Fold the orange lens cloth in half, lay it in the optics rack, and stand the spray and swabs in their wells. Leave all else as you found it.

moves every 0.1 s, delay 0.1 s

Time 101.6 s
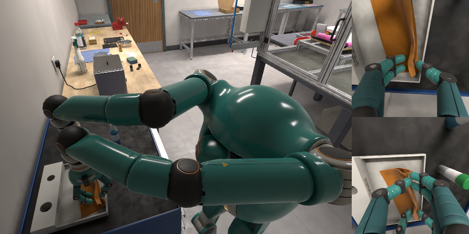C537 R423638379512599504594488533000t500494644i512507646m488506646e488569357 L437644347500600500594500533020t500519645i512482646m488482647e505586316

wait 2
L500501500t500497499i500503499m500503499
Lt500494498i500505498m500506498
Lt500491497i500507498m500507498
Lt500492497i500506498m500506498
Lt500503503i500499502m500498502
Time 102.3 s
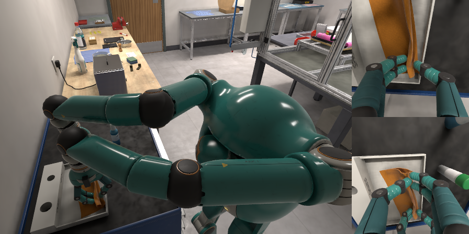C537 R423638379512599504594488533000t500494644i512507646m488506646e488569357 L437645347500600500594500533010t500513643i512486645m488487645e505586316

Lt500503502i500498501m500498501
Lt500499500i500501500m500502500
Lt500492497i500506498m500507498
Li500506498
Lt500495498
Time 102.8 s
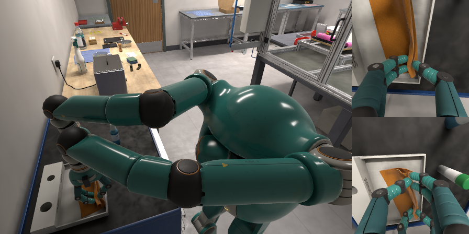C537 R423638379512599504594488533000t500494644i512507646m488506646e488569357 L437645347500600500594500533004t500510643i512489645m488490645e505586316

Lt500496499i500504499m500504499
hold
hold
Lt500496499i500503500m500504499
hold
Li500504499
Lt500495498m500505498
hold
Li500504498
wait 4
L500498500
L500496499
L499494499500500501500
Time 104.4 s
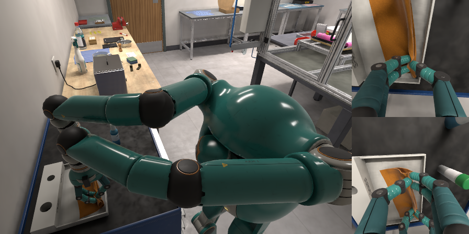C537 R423638379512599504594488533000t500494644i512507646m488506646e488569357 L437644347500600500594500533000t500506643i512493645m488493645e505586316

L499493499
L499493499500500501500
L499493499
L499492499
L500492499499500501500
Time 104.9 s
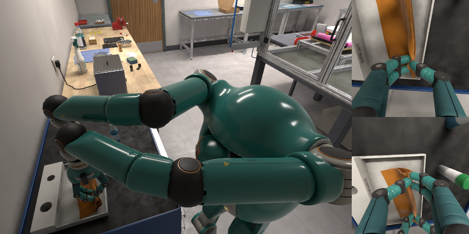C537 R423638379512599504594488533000t500494644i512507646m488506646e488569357 L436641347498600500594502533000t500506643i512493645m488493645e505584316

L500493500
L499493499500500501500
L499494499
L499496500
L500498500
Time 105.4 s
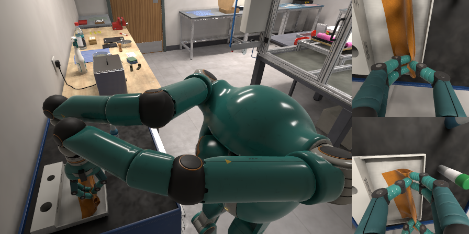C537 R423638379512599504594488533000t500494644i512507646m488506646e488569357 L436637346497600499594503533000t500506643i512493645m488493645e505582315

hold
hold
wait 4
R500497500500500501500 L500497500499500501500
R500494499499500503500 L499495500499500502500
R499492499499500504500 L499492499499500503500
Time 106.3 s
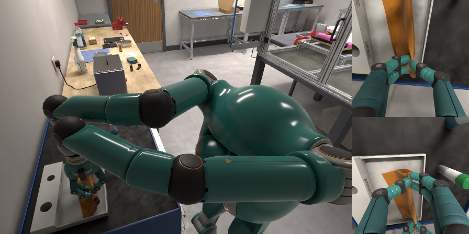C537 R423638379511599504594488533000t500494644i512507646m488506646e488569357 L436636346496600499594504533000t500506643i512493645m488493645e505581315

R499491500499500503500 L498492499
R499490500499500503500 L497491499499500502500
R498489500499500504500 L497490500499500503500
R497489499498500505500 L496489499499500504500
R496488499498500505500 L495489498499500504500
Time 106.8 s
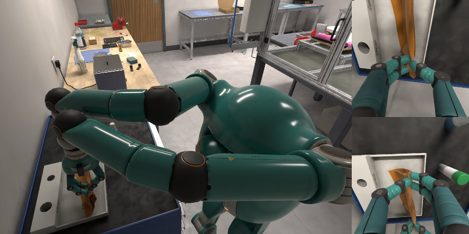C537 R422633378504600502594496533000t500494644i512506646m488506646e491566357 L434631346492600497594509533000t500506643i512493645m488493645e506578314

R496487499498500505500 L495489498498500504500
R496488498499500505500 L494488498498500504500
R495488498499500506500 L494489498499500504500
R494487497498500506500 L494489498499500504500
R494488497498500505500 L493489498498500504500
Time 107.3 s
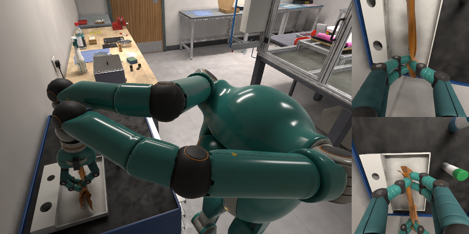C537 R419626377494600499594506533000t500494644i512506646m488506646e495564356 L431625345484599495593517533000t500506643i512493645m488493645e507575314

R493489498498500505500e503492502 L492489497498500505500
R492489497498500505500 L492490497499500504500
R491489497498500505500 L491491497499500504500
R491490497498500505500 L490491497498500504500
R491491497498500505500 L491492497498500504500
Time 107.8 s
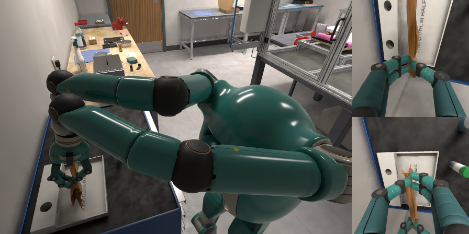C537 R415620376484599495593517533000t500494644i512506646m488506646e496560357 L427619343476597492591525532000t500506643i512493645m488493645e507572315

R491492497499500504500 L492493497499500504500
R492493497499500504500 L492494496499500503500
R493494497499500503500 L493494497499500503500
R494495498499500503500 L494496498
R496497499
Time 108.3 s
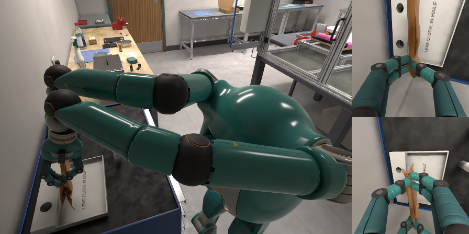C537 R410615374477597492591525533000t500494644i512506646m488506646e496559357 L422615342470595490590532531000t500506643i512493645m488493645e507571318

L499499500
hold
hold
hold
hold
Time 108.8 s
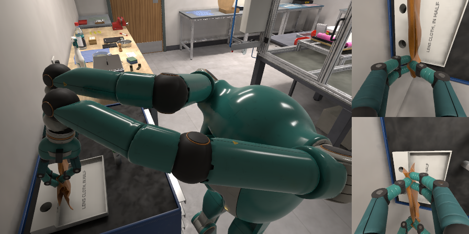C537 R409615374475596492591526532000t500494644i512506646m488506646e496559358 L421615341470595489589532531000t500506643i512493645m488493645e507571319

hold
hold
hold
hold
hold
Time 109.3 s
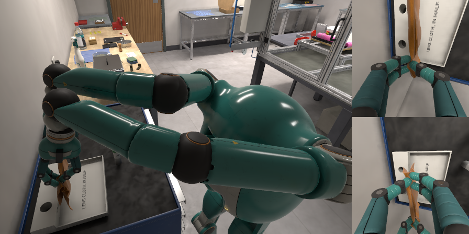C537 R409615374475596492591526532000t500494644i512506646m488506646e496559358 L421615341470595489589532531000t500506643i512493645m488493645e507571319

hold
hold
hold
R498501499 L497501499500500501500
R496502498 L495502498
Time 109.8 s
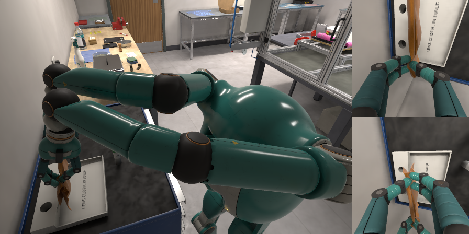C537 R409615374475596492591526532000t500494644i512506646m488506646e496559358 L421615341469595489589532531000t500506643i512493645m488493645e507571319

R494503499500500499500 L493503498499500501500
R494503499 L493502498
R495504499 L493502499499500502500
R495505498500500499500 L493503498
R496505498 L495505497499500502500
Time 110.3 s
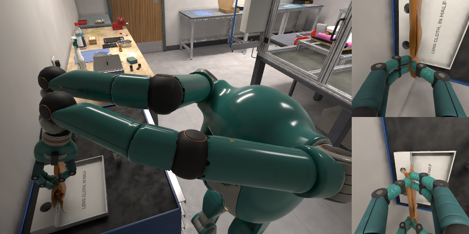C537 R406616373476597492591525532000t500494644i512506646m488506646e493560358 L417616340467594488588535531000t500506643i512493645m488493645e506572322

R497505499 L496506499499500502500
R498506500500500499500 L498506500
R500507501 L500507501
R503509501500500499500 L503508501
R506510502 L506509502
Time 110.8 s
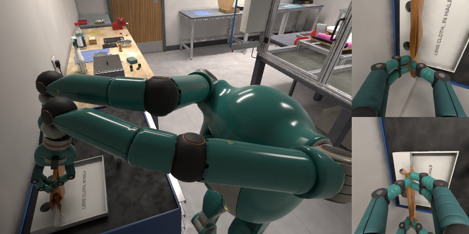C537 R406620373478597492592523532000t500494644i512506646m488506646e491562359 L416619340465593487588537531000t500506643i512493645m488493645e506574322

R508510502500500499500 L508510502501500499500
R509510503 L509511502
R508510503501500499500 L508511502501500499500
R507510502 L507511503501500498500
R505509502500500499500 L504509502
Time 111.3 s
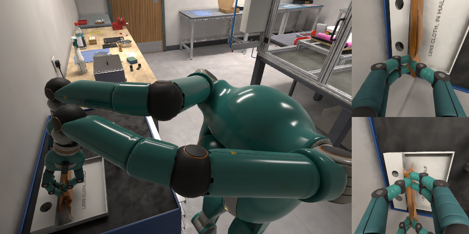C537 R410626374480598493592522533000t500494644i512506646m488506646e493564357 L420625341466593488588536531000t500506643i512493645m488493645e507575315

R502507501500500499500 L502508501500500499500
R499506500 L500507500
R498507498500500499500 L498506499500500499500
R497506498 L497505499
R496505499501500499500 L496505499
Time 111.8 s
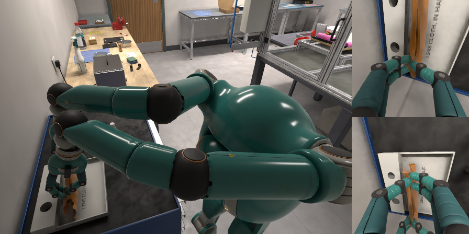C537 R410630374481598493592520533000t500494644i512506646m488506646e492565356 L421629341468594488589534531000t500506643i512493645m488493645e506577314

R496504499 L496504499
R496503499 L496504499
R496502499 L496503499500500499500
R496502499 L496502498
R497502499 L497500499
